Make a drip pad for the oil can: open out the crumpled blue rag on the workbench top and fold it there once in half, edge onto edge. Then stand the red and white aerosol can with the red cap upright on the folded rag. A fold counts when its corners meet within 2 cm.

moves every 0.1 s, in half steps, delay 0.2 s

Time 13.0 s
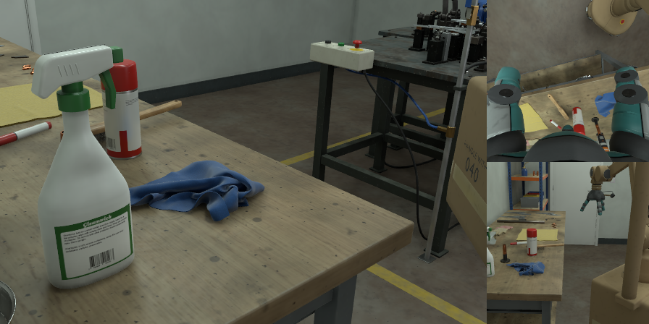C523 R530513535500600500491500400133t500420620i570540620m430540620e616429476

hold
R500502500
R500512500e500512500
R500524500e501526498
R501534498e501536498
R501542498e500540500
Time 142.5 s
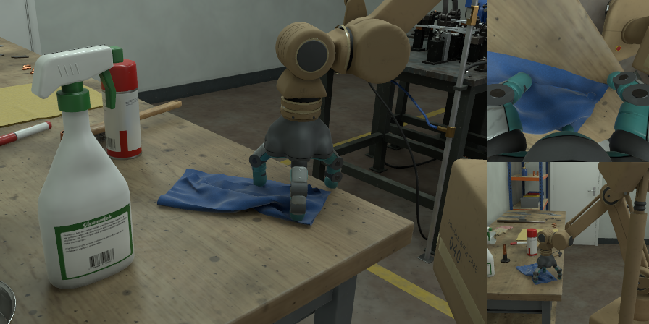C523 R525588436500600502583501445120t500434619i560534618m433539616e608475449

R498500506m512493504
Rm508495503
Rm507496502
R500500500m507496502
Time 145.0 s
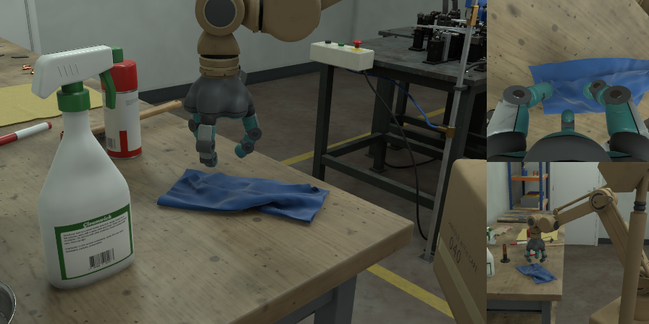C523 R493576445500600500564500423050t500465619i530518619m469518619e592484452

R482506503502510501500t500506497i491495496m509495496
R497500501t500501500i498499500m501499500
R502498501499500502500t500501500i498499500m502499500
Rt500505499i494497498m506497498
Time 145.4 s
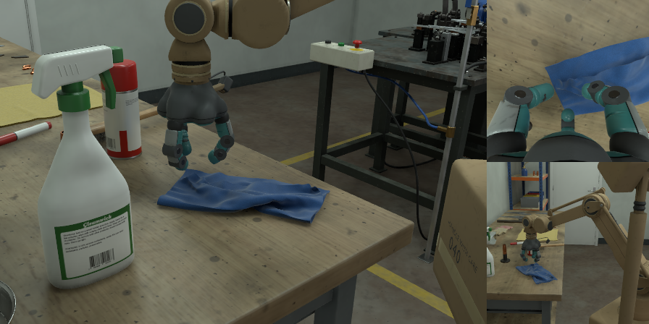C523 R484579446501600500550500413044t500467619i528516619m472516618e585489452

Rt500500501i501501501m499501501
R501510498t500502500i497498499m503498499
R500534500t500498502i503502502m496502502
R502544501
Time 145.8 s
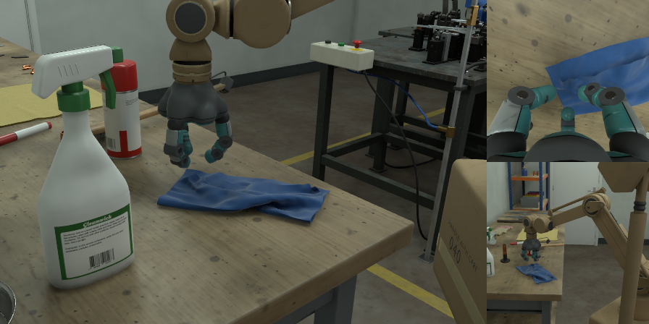C523 R484579446500600500550500413035t500471618i524514618m476514617e585489452

R502536501
R502522501t500499500
hold
hold
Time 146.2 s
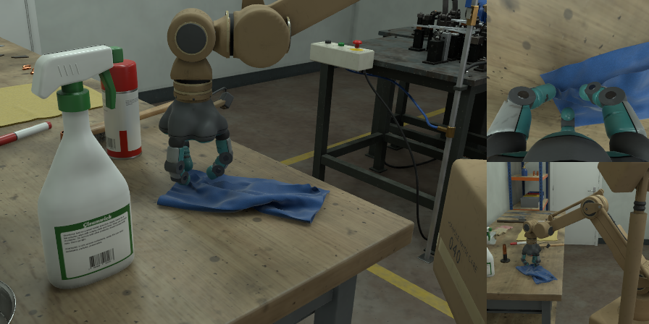C523 R484586446500600500550500413040t500469620i526515619m473515619e583492452

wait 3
Rt500503500i497498500m502499500
Rt500505500i496498500m504498500
hold
Rt500505500i496498500m504498500
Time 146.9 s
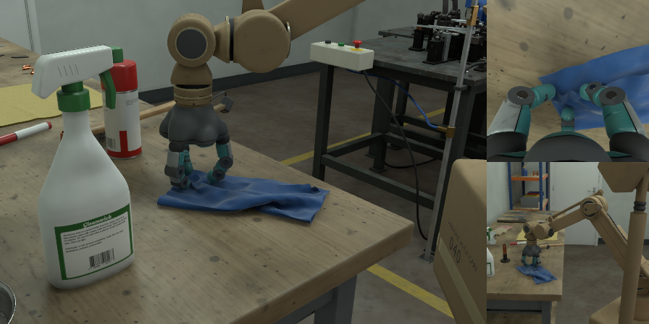C523 R484588447500600500550500413041t500469620i526515619m473516619e582492452

Rt500505500i496498500m504498500
Rt500505500i496498500m504498500
Rt500505500i495497500m504498500
Rt500505500i494497503m504497500
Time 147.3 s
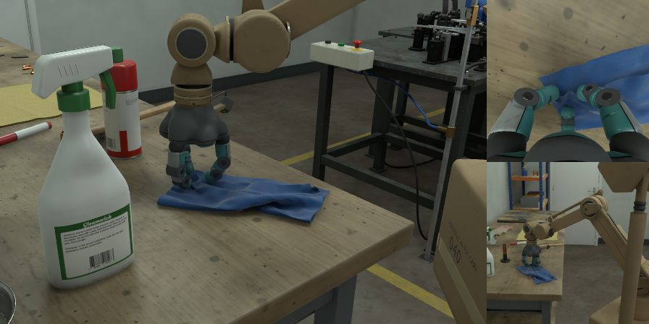C523 R484588447500600500550500413031t500475620i522513620m477513620e582492452

Rt500505500i494497503m506497503
Rt500505500i493496501m506497503
Rt500506500m507496501
Rt500506500i496498498
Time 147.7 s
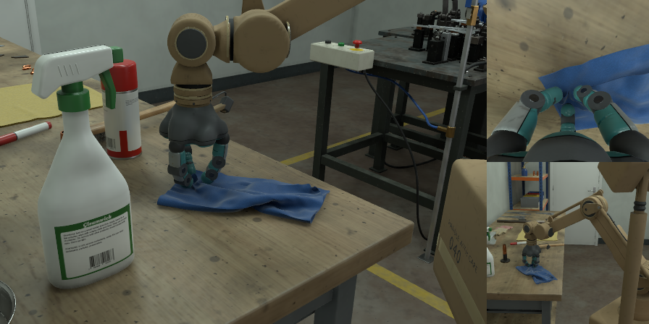C523 R484587447500600500550500413020t500481620i517510623m481511621e582492452

Rt500506500m505497498
Rt500506498
Rt500505498i498499499
Rt500505497i497498498
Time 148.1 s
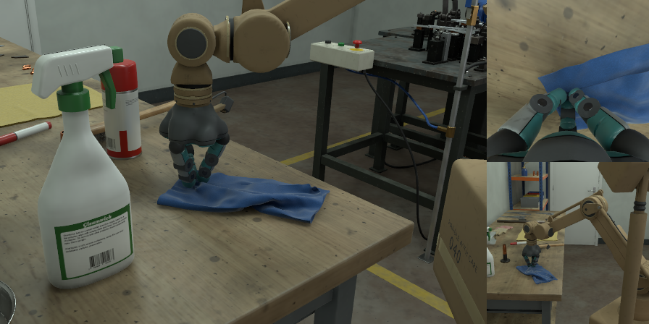C523 R484587447500600500550500413006t500487620i511506621m487507622e582492452

Rt500504498
Rt500501500i495497497
Ri498499498
Ri501501501m498501501
Ri499500499
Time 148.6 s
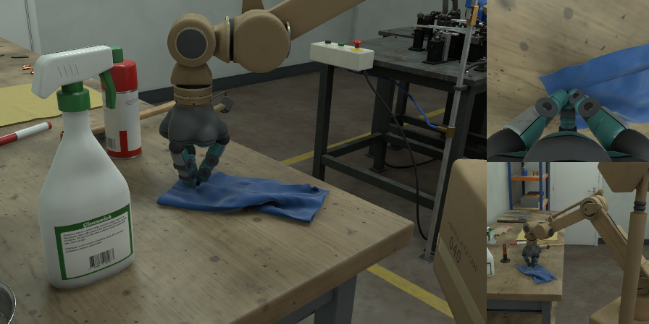C523 R484588447500600500550500413004t500489620i510506620m488507621e582492452

Ri497498498
Ri495497497m498501501
Ri496498498
hold
Rt500501500
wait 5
Rt500506497i494497496m506497497
Rt500511493i488493490m513493491
Rt500515489i483490484m518490486
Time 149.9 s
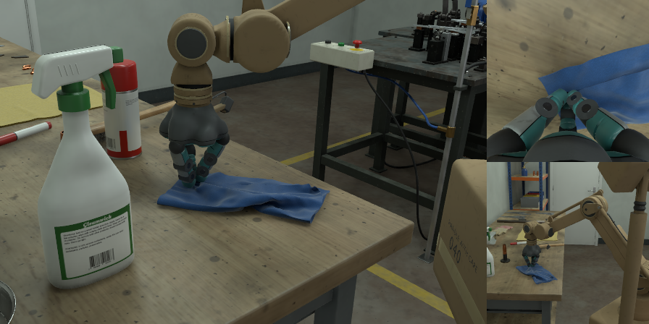C523 R484587447500600500550500413003t500489620i508505619m486508622e582492452

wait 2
R500490504
R498480511
R498480515t500514490
R495486518
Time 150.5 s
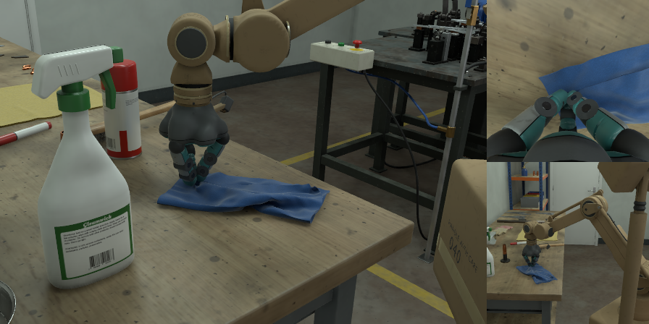C523 R484587447500600500550500413000t500490619i507504618m489506621e583492452

R496492521
R495498523
R496506521
R497512519
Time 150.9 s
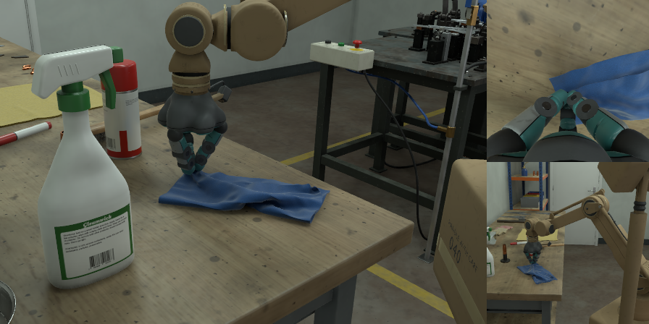C523 R483584451500600500550500413000t500490619i507504618m489506621e583491454

R500508512
hold
hold
R501490506
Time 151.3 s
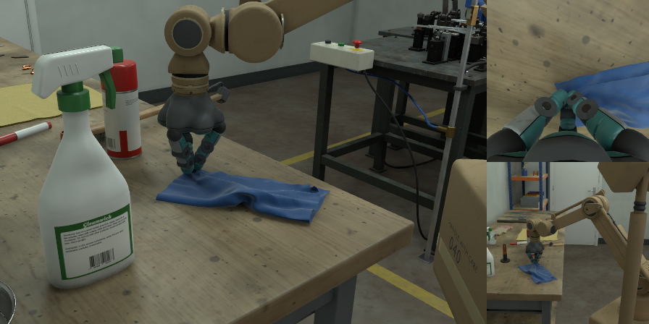C523 R482585455500600500550500413000t500490619i507504618m489506621e582492455

R501482510
R501488513
R502498511
R501510510
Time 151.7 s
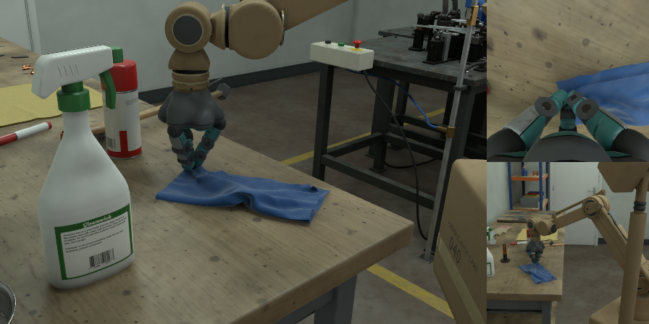C523 R482584456500600500550500413000t500490619i507504618m489506621e583491456

R501518510
R500514507
hold
hold
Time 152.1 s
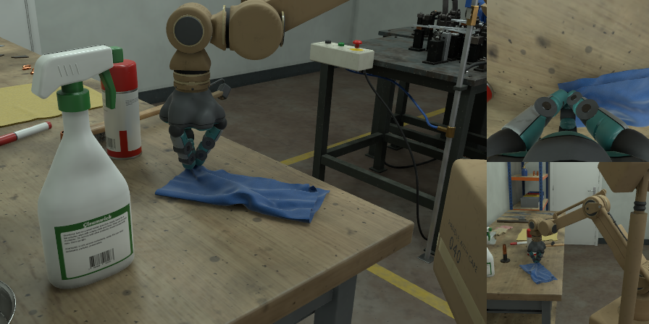C523 R483585458500600500550500413000t500490619i507504618m489506621e582492457

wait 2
Rt500512492i486492487m513492490
Rt500501498i499499498m504498496
Rt500488500i512507502m492505499
Rt500484501i513507500m487507499
Rt500483500i518510501m485509499
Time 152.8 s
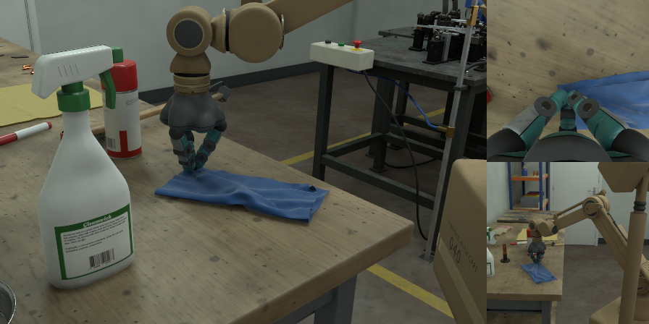C523 R483586458500600500550500413001t500489620i508504619m489506621e582492457

Rt500490500i512507501m490506500
Rt500496499i507504501
Rm498501501
hold
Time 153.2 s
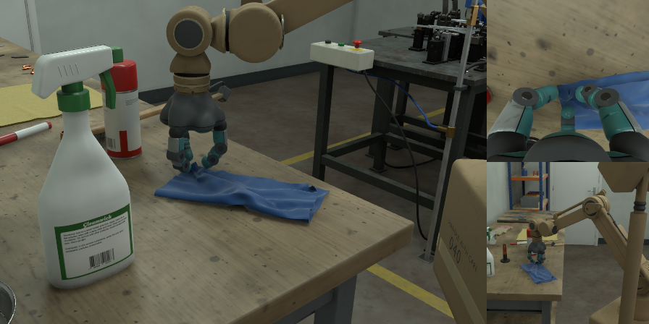C523 R483586458500600500550500413032t500473620i522513619m477513619e582492457

hold
R500482500t500496500i504502500m497502500
R500464500t500496501
R503458499
R502462501
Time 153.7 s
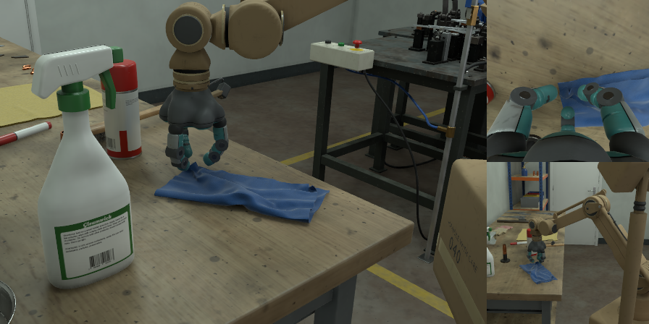C523 R482583458500600500550500413037t500471619i525514619m475514620e583492457

R500478500
hold
hold
hold
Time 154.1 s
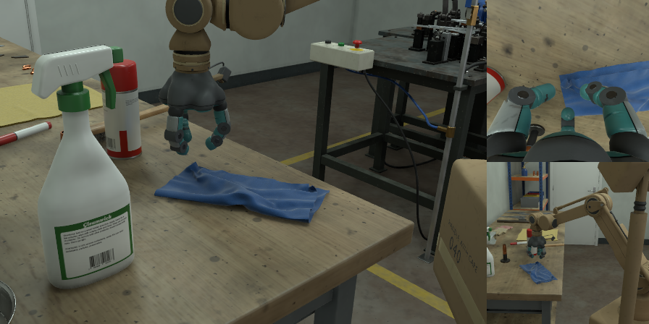C523 R483577458500600500550500413042t500469620i527516619m473515619e585489457

R511500486495510504500t500499500i501501500m499501500
R522500469491522511500
R528498463491526514500
R528498463490524512500
R525500464490524512500
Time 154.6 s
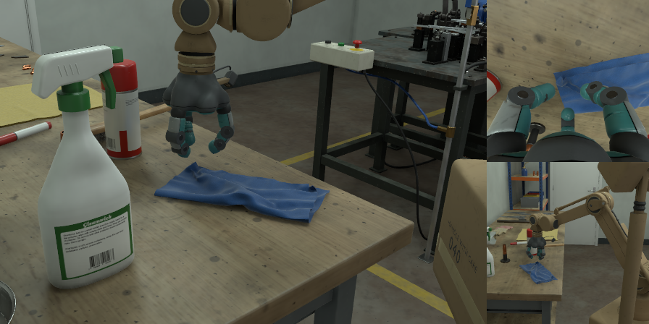C523 R485577455496600497542499409043t500468620i528516619m473516619e588487456

R523500467491524511500
R515500481494514506500
R504500493
hold
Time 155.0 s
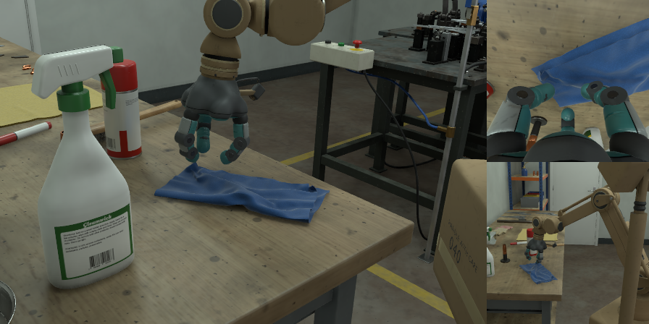C523 R490577447486599492525496403044t500468620i528516619m472516619e596481455

hold
R496524502
R493548503
R494546501
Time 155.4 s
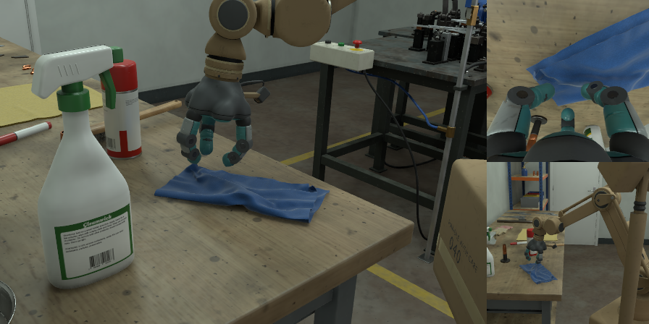C523 R491578446485598491523495403044t500468620i528516619m472516619e596481454

R500532500
R502516501
hold
hold
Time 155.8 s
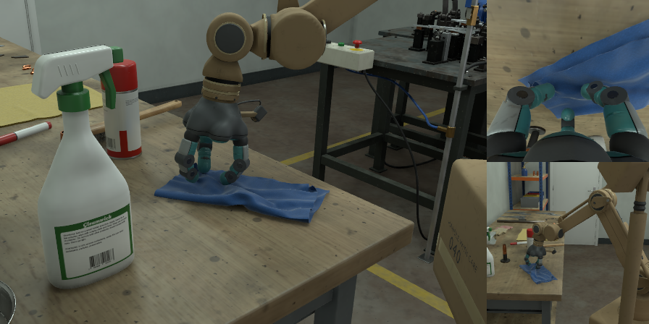C523 R490587447485598491523495403044t500468620i528516619m472516619e591484454

R494500501t500498500i502501501m499501500
R489498502498500499500t500495500i505503501m496503500
R488498504t500492500i509505500m493504500
R488500504t500489500i513508500m490506500
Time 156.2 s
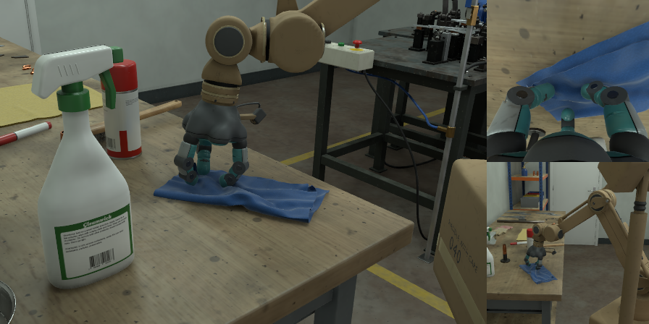C523 R489587447485598491523495403045t500467620i528516619m472516619e591485454

R488500504t500488500i516509499m489506500
R488498504t500487499i518510498m489506500
R488498504t500487500i520511498m489506500
R488500504t500488500i520511497m489506500
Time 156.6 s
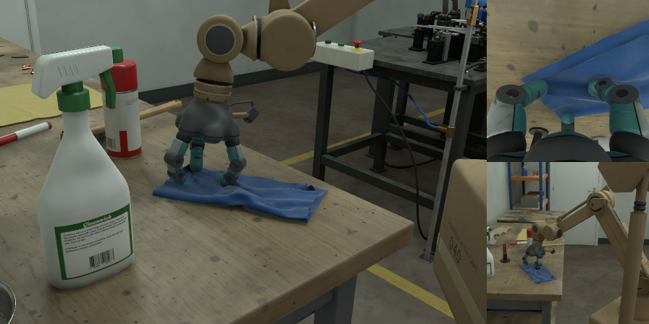C523 R486587448486598490523494403069t500455620i540523619m462522620e589486455

R488500504498500499500t500488500i519511496m489507500
R491498504i515509497
R493498503i505503500
Ri494497503
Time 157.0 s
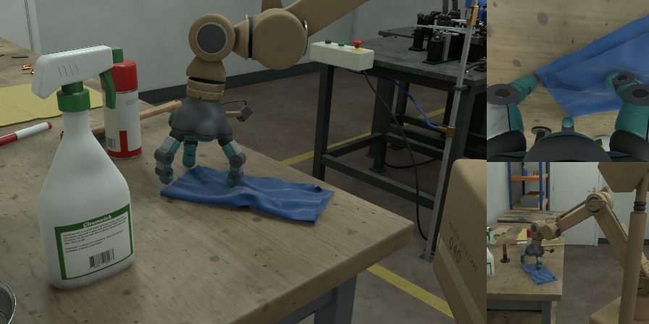C523 R484587449486598489524493403104t500441620i560535617m450529620e587488455

R500500500i490494504
Ri491495503
Ri496497502
R503482499t500504500i495497501m503498500
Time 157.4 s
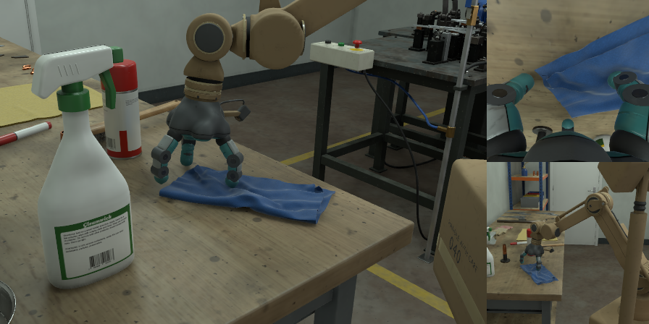C523 R483587449486598489523493403107t500438620i559534618m447531620e586488455

R507454497t500507500i493496501m506496500
R523446486504500498500t500510500i491495500m509495500
R543462473507500493500t500511500i490494500m510494500
R558476461506500490500t500512500i490494500m510494500
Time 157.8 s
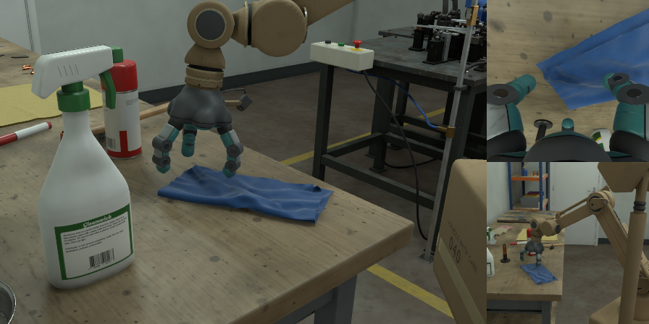C523 R484580448487599490523493403097t500442620i553531620m450529620e589486455

R566482456508500488500t500511500i490494500m510495500
R569484454510500488500t500505500i490494500m504497500
R569486454510500488500t500504500i496497500m504498500
R550490466506500490500i495497500
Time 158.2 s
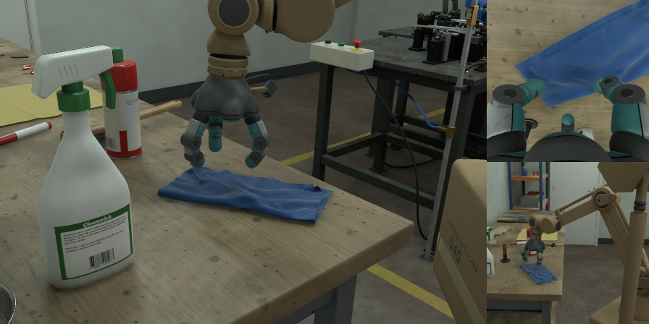C523 R497575440494600496523497403072t500455620i542525620m461523620e597480452

R521494485t500503499i498499499m504498499
Rt500507498i492495498m509495497
R500500500t500501500i499499500m501499500
Rt500498501m498501501
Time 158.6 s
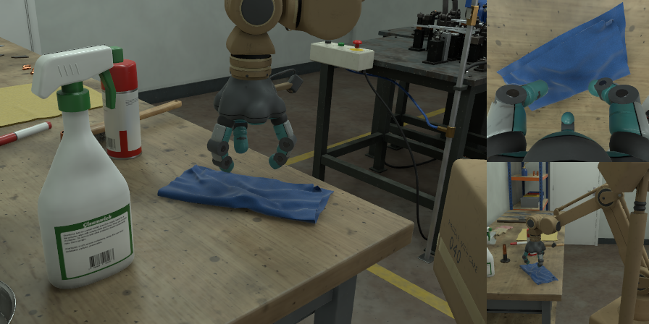C523 R506573434499600500523500403064t500458619i537522619m464521619e603477449

R511504502504494500500t500493501i505503501m493504501
R523510505511484502500t500491500i507504500m492505500
R533514504514478504500
R535516505515476502500t500496500
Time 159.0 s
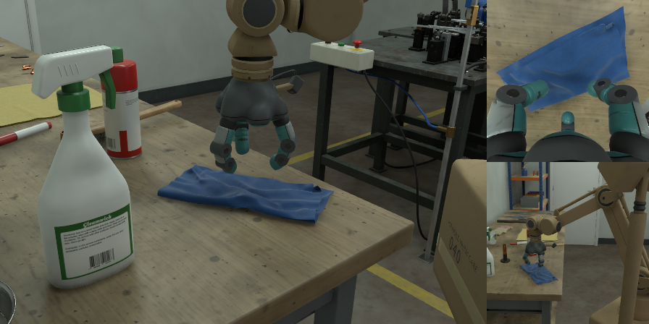C523 R507574434499600502526503404065t500457620i537521620m463521620e603477449

R535516505515476502500i502501500m498501500
R533516504515476502500
R524510503511482502500
R512504500
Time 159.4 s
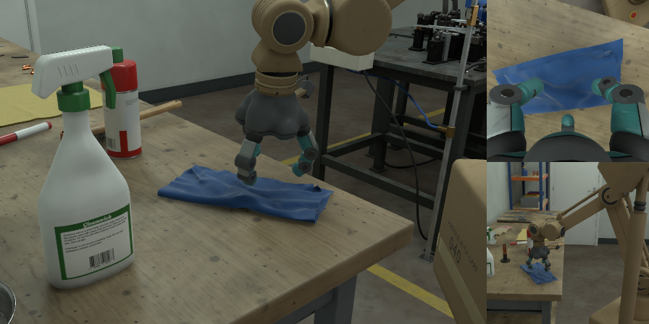C523 R515578435495599513543514411076t500451619i542524619m458524619e608475448

R502500501502498501500
hold
hold
R502514501
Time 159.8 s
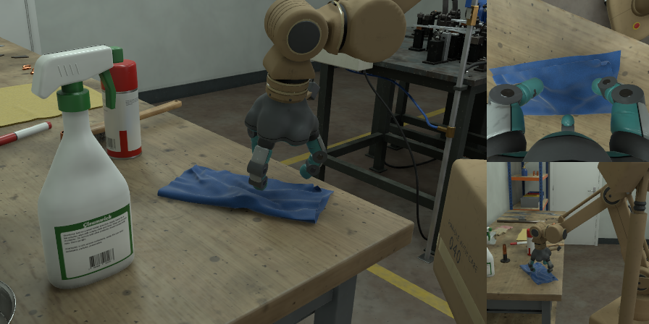C523 R517579435493598516548518414076t500451620i542524619m458524619e610474448

R502536501
R502542501
R502532501
R502518501
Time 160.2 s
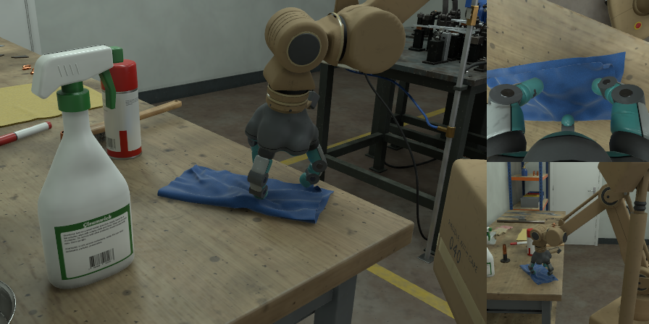C523 R517584436493598516548518414076t500451620i542524619m458524619e608475447

R500508500
hold
hold
R501502503m498501501
R505502508t500496500i504502500m495503501
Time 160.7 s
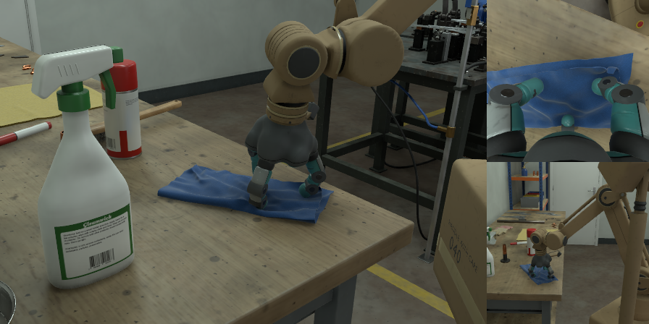C523 R517587436493598516548517414076t500451620i542524619m459524619e605476447

R508502514t500493500i508505500m491505501
R510502518t500490500i511506500m488507501
R511502516t500489500i511506500m485508500
R509504515t500488500i510506500m484509499
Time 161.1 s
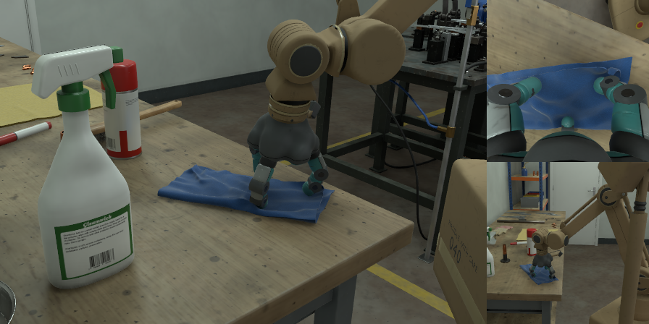C523 R518587437493599515548517414087t500447620i546527620m453527619e606476447

R509504515t500488500i510506500m482510497
R509504515503500499500t500488500i512507500m480511496
R508504514t500488499i515509498m480511493
Rt500490500i517510497m482510491
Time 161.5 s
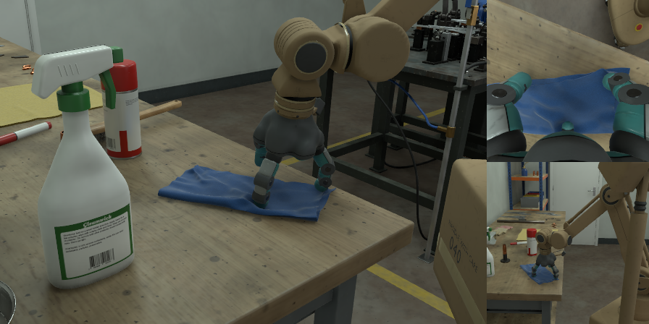C523 R520587441493599515548517414115t500433620i556532620m438536619e608475449

R502502504i515509495m489506493
Rt500496500i510506494m498501499
Ri503502498m507496506
Ri496498503m510494508
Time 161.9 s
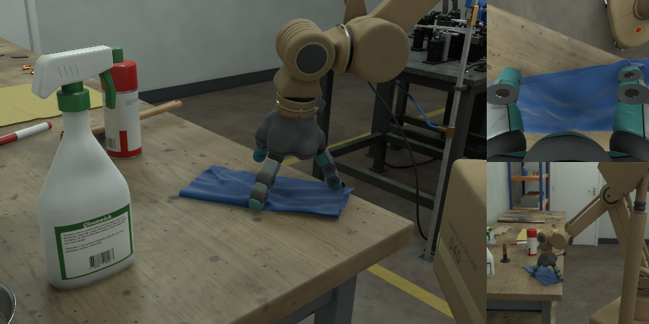C523 R521587443493598516548517414133t500421620i574543617m420546612e608475449

R500484500i495497503
R501458503i495497503
R503442514494500498500
R506444532486500496500
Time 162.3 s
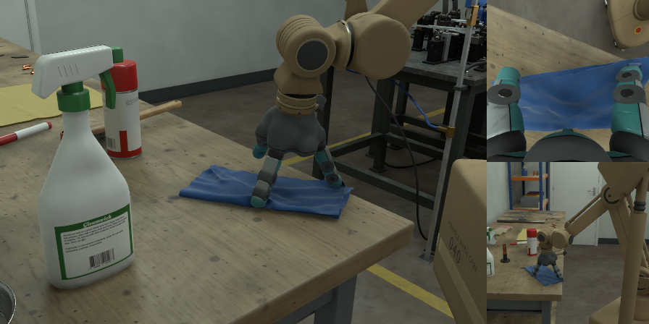C523 R521585443493598516548518414133t500420619i571541619m428542618e609474449

R505452548481500493500
R506456558480500490500
R506466546484500492500i503502498
R503484521
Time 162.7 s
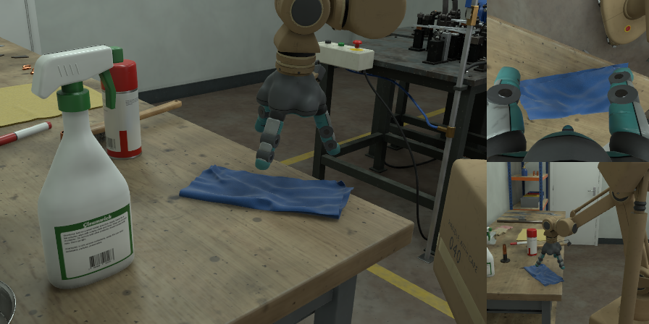C523 R522573450497600506549506413133t500420619i566538622m430541620e617471453

R501496506498500499500
R500500500
hold
R505506492502502501500t500504500i500500498m503498500
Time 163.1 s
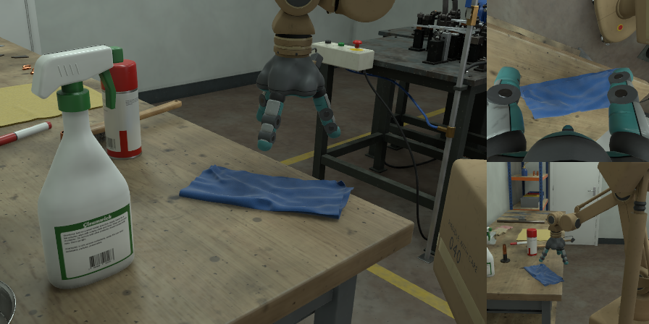C523 R523570455500600500549500413133t500420619i566538622m430540620e619470456

R516514479508506503500t500507500i497498498m507496500
R523520472511506502500t500510500i494496498m509495500
R525522468512506500500t500511500i494496498m508495499
R525522468513508501500t500511500i493496499m508495499
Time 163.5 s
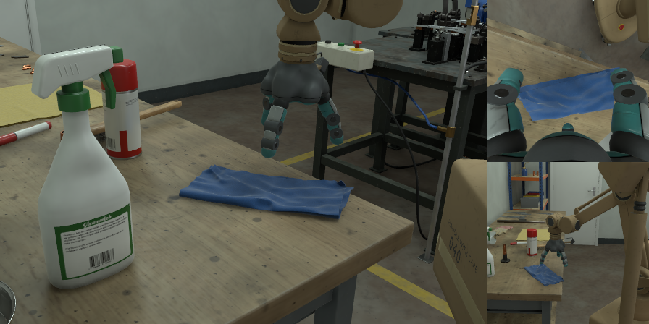C523 R525572452499600504546504411128t500425620i563537621m435537621e620470455

R525522468512506503500t500511500i492495499m508495499
R525520468511506502500t500511500i491495500m509495500
R525522468511508502500t500511500i490494500m510494500
R518518476508506503500t500511500i490494500m510494500
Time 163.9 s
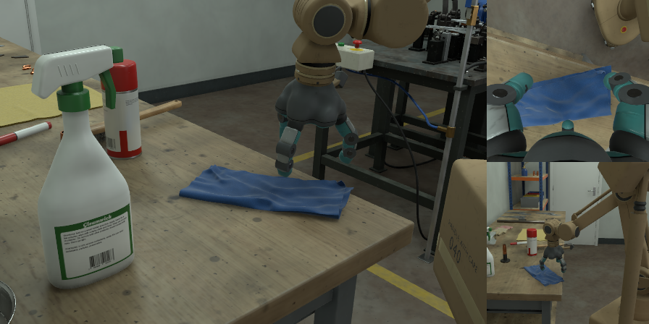C523 R530577445498599513542513410105t500438620i555532620m445532620e621470452

R508506488t500511500i490494500m510494500
R501500498t500511500i490494500m510494500
Rt500512500i490494500m510494500
Rt500512500i489494500m511494500
